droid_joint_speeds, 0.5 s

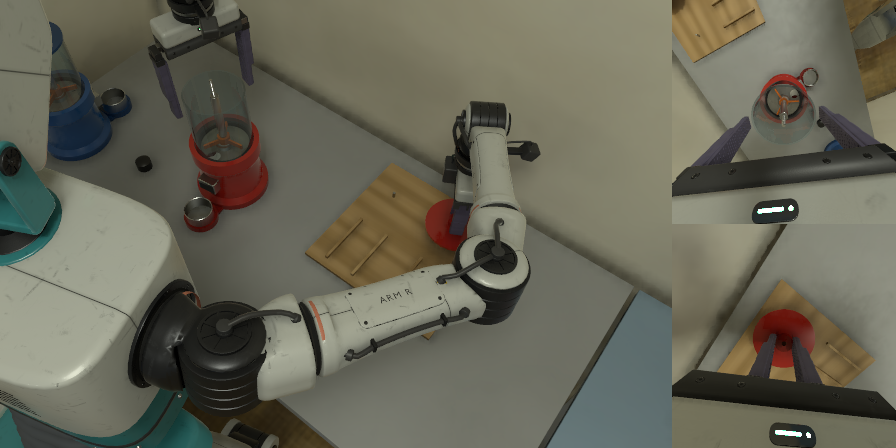R joints 79 50 -88 66 -94 81 94, 552 -399 56, 0 0 -100, -97 -22 0, 30. L joints 110 15 -102 74 -70 89 -66, 517 58 244, 0 0 -100, -84 55 0, 128. Torso joints 357. Base. Camera -126 -434 996, 52 21 -83, 37 -93 0

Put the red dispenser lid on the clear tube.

[0.29, -0.10, 0.09, 0.34, 0.05, 0.38, 0.37, 1.00, 0.09, 0.22, -0.04, -0.16, 0.04, 0.14, 0.38, 0.00, 0.000, 0.000, 0.000, 0.000]
